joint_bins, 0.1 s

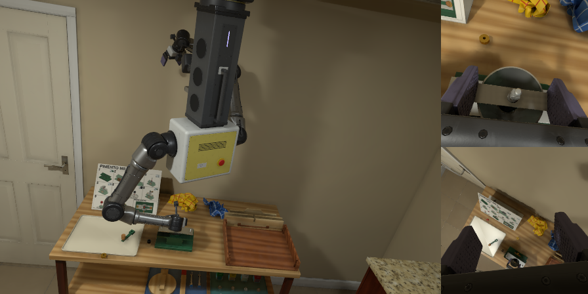R joints 142 14 -85 78 -75 99 58, 450 -10 997, 58 5 -81, 14 -99 4, 94. L joints 8 33 -114 111 -63 -74 -86, 78 45 167, 70 -44 -56, -54 -84 0, 86. Torso joints 775. Base. Camera -1129 753 1315, 72 -55 -42, -54 -82 16

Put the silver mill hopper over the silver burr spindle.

128 128 128 128 128 128 128 255 128 128 128 128 128 128 128 255 128 128 128 128
